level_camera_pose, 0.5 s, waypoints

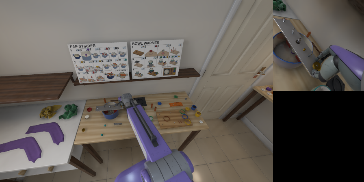R -140 784 634, 0 100 0, -47 0 88, 30, tips 15 25 122, 24 71 124, 6 70 123, -9 31 78, -18 32 70. Base. Camera 892, 0 69 73, 100 0 0
R465696409500600500453500588030t500500500i500500500m500500500r500500500l500500500 B500500500

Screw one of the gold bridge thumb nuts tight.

R465696408500600500453500588008t500505500i500493499m500495500r500500499l500500501
